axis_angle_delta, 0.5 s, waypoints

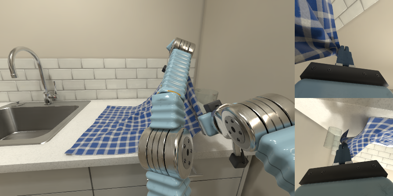R 202 450 1021, 19 89 -42, -92 2 -38, 2. L 183 757 1239, 21 98 4, -69 12 71, 2. Camera -20 96 1204, 9 95 -29, 100 -9 0

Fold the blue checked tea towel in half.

right position: 0.0 0.0 0.0; gripper: 0.0
left position: 0.0 1.6 1.4; rotation: 0.79 0.60 0.06 9.8; gripper: 0.0
